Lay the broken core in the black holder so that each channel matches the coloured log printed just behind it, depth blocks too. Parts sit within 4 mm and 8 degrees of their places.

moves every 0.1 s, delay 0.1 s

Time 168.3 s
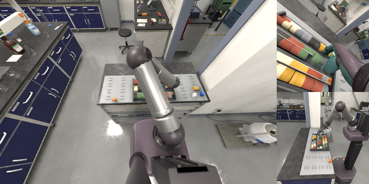C560 R552675368500600500496500600029t515524624i524568626m507568625r490542556l478542550e500560321

hold
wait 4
R502499499
hold
hold
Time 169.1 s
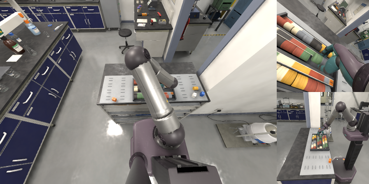C560 R551676369500600500496500600029t515524624i524568626m507568625r490542556l478542550e499561321

hold
R500502500
R500506500
R500513500
R501518500e494520512
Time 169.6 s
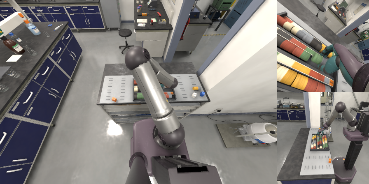C560 R551677369500600500496500600029t515524624i524568626m507568625r490542556l478542550e499562322

R501521499e494524514
R500519499e495522512
R499514499e497514508
R499509499
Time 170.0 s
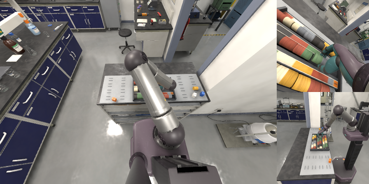C560 R551684369500600500496500600029t515524624i524568626m507568625r490542556l478542550e497569326

R499505499
R499503499t505531489r500501500
hold
hold
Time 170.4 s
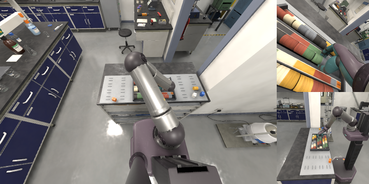C560 R550687369500600500496500600029t515524624i524568626m507568625r490543556l478542550e496571327

hold
Rt501516496i499492498m499493498
Rt499500500i500499500m500499500
Rt500498500i500502500m500502500
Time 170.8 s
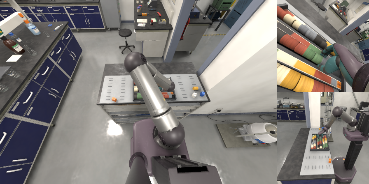C560 R550687369500600500496500600030t516523624i524568626m506569625r490543556l478542550e496571327

R501498499t500497500i500504500m500504500
R501492499500500499500t500492500i500511500m500511500r500499502l500499501
R503483499t500492500m500509500r500500504l501498505
R510471500t500495500i500506500m500505500r500499505l500499504
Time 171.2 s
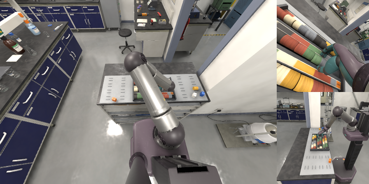C560 R550685369500600500496500600045t515517625i524576626m507577625r490542557l478541551e496571327

R520464500t500499500i500501500r500499503l501498504
R536470501499501500500t500501500r500497504l501499504e525480499
R550483501l501499504e532496514
R561494502r500499503e540509525
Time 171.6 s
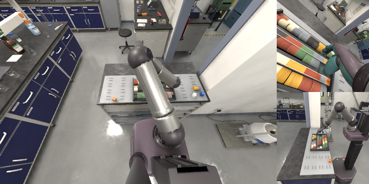C560 R558675370501600500497500600050t515514624i524579626m507579625r490540563l479539557e501562324

R567499501r500500502e546514529
R570499501l500500501e550515527
R570499501501501500500r500500501e551516524
R570499501e552519521
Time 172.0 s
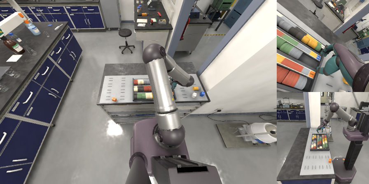C560 R581674371501600499497501600049t515515624i524579626m507579625r490540565l479539559e516565332

R569499501e552520518
R569499501e553521514
R569499501500501500500e554521511
R569499501e554522507
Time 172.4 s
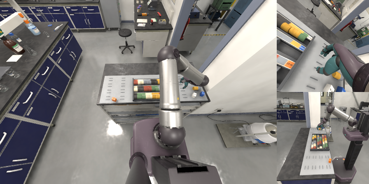C560 R605674372501600500498500600049t515515624i524579626m507579625r490540565l479539560e534572339

R569499501e554522504
R568499501e555524500
R567500501
R559504501
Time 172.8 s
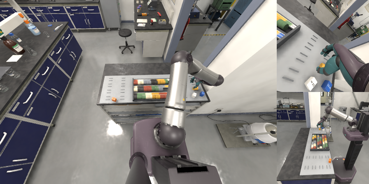C560 R629674373500600499498501600049t515515624i524579626m507579625r490540565l479539560e553580341

R549508500501501500500
R533510500
R519508500
R508505500
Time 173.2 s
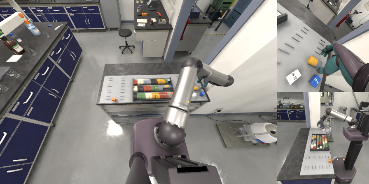C560 R645677373500600500499500600049t515515624i524579626m507579625r490540566l479539560e569588339

hold
hold
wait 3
R498498499
R497498499
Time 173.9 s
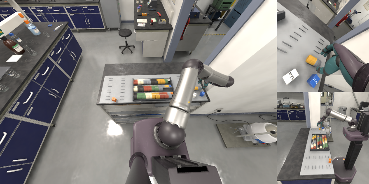C560 R647678373500600500499500600049t515515624i524579626m507579625r490540566l479539560e571589339

hold
hold
hold
R496502499500499500500i500499500
R494505499500498500500t500506499i500497499m500497499
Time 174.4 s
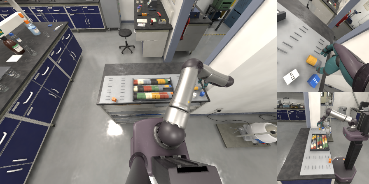C560 R646678373500600500499500600049t515515624i524579626m507579625r490540566l479539560e571589339

R492512499500497500500t500501500i500499500m500499500
R492518499t500508499i500496499m500496499r500501499l500501499
R494523498t500499500i499500500m499500500r500500501l500501500
R497523499500499500500i500499500m500499500r500500501
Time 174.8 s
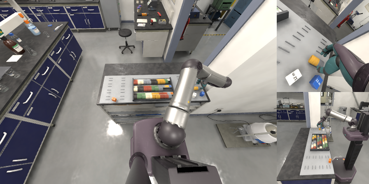C560 R644682373500600500497500600043t515518624i524577625m507577625r490540565l479539559e570591339

R499518499l500500501
R499511499
R499505499
hold
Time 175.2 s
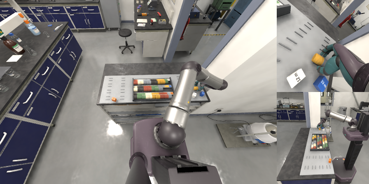C560 R643689373500600500496500600044t515517624i524576625m507576625r490540566l478539560e572594340

hold
hold
hold
Re505490495
Re513479488
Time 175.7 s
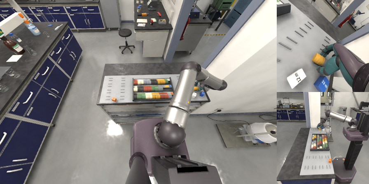C560 R643689373500600500496500600044t515517624i524576625m507576625r490540566l478539560e572595340

Re520471481
R500498498e523470477
Re524472475
Re524475474
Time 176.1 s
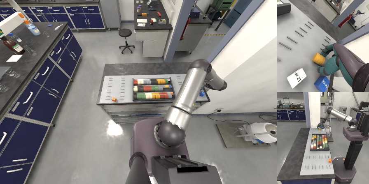C560 R643689373500600500496500600044t515517624i524576625m507576625r490540566l478539560e578586334

Re524478473
Re524481472
Re524484471
Re523487471
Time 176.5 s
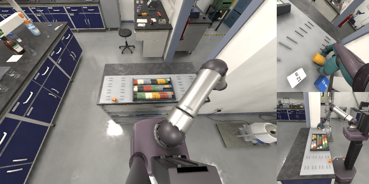C560 R643689373500600500496500600044t515517624i524576625m507576625r490540566l478539560e586579325

Rt500503500i500497500m500497500e523490471
Rt500512500i500488500m500489500
R499498500i500488500m500489500e509497488
Rt500504500i500499500m500499500
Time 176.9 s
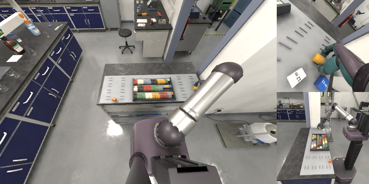C560 R643689373500600500496500600032t515523624i524570626m507570625r490540566l478539560e594575316

Rt501509497i499497498m499498498r500500499l501500499
Rt502522494i498492497m499493496r500500497l501500497
Rt503529490i498486496m499487495
R499498499t502527491i498485496r500500497l501500497
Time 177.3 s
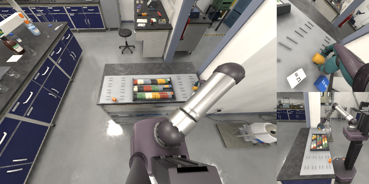C560 R643689373500600500496500600030t515525624i523570625m506570625r490540564l479539558e595575315

R499496499t502528491i498483496m500485495r500500497
R499490499r500500497l500500498
R499483499501501500500t503528490r500500497l500500498
R495469498501505500500t503529490r500500497l500500498
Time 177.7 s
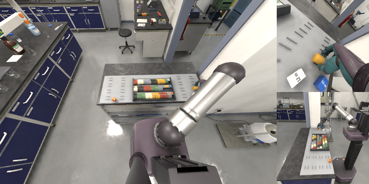C560 R643688373500600500496500600029t515525624i523569626m507569625r490540561l479539555e594574314

R490456498500511500500
R481458499500520500500r500501498l500501498
R473471499500530500500e465460495
R467487498500539500500
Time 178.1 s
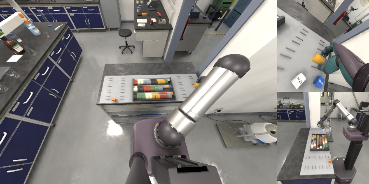C560 R639675373500600500512500599029t515525624i523569626m507569625r491540558l479540553e587563313

R464494498500543500500r499501499l500501499
R464498497500541500500
R468500495499536500500e455487517
R472501495499531500500r500501499l500501499e445496529
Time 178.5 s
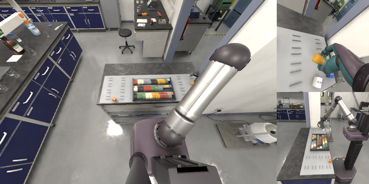C560 R628673373500600501558499582029t515525624i523569626m507569625r490541557l478541552e576552312

R471501496499532500500
R467499497500538500500
R463498497500543500500
R461498498500546499500
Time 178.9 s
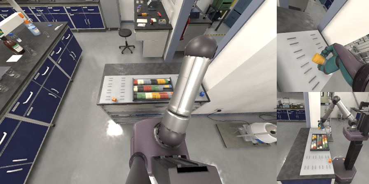C560 R617673372500600501586500550029t515525624i523569626m507569625r490542556l478542551e554552322

R460499498500547499500
R460499499500547499500
R461499498499547500500e474512510
R461499499499547500500e482513510
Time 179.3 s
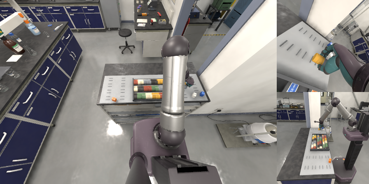C560 R604673371501600501600499496029t515525624i523569626m507569625r490542556l478542551e535555328

R461500498500548501500
R460500499500547500500
R461500499500547500500
R461500499500547500500
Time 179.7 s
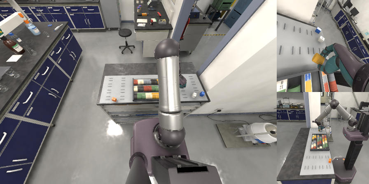C560 R590673370501600501581500442029t515525624i523569626m507569625r490542556l478542551e529559331

R462500498500547501500
R463500498500547501500
R466502499500543501500
R471505499500538500500e510513509
